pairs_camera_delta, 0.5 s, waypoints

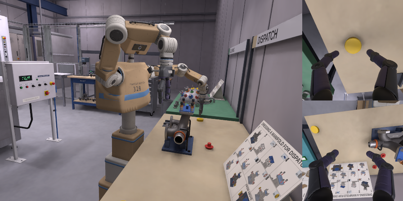R 60 -10 835, -4 97 22, 40 -19 90, 73, tips 0 -45 146, 0 44 147. L 448 116 1639, -4 98 22, -40 19 -90, 72, tips 0 45 146, 0 -44 146. Base. Camera 523, 4 -98 -22

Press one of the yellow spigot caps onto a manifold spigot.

R: position x=+0 y=+0 z=-1 rotation rx=+0.2 ry=+0.1 rz=-0.2 grip=+1 thumb thumb_x=+0 thumb_y=-1 thumb_z=+0 index index_x=+0 index_y=+0 index_z=+0 | L: position x=-2 y=+28 z=+6 grip=-1 index index_x=+0 index_y=+0 index_z=+0 | base forward=+0 left=+0 turn_left=+0.0
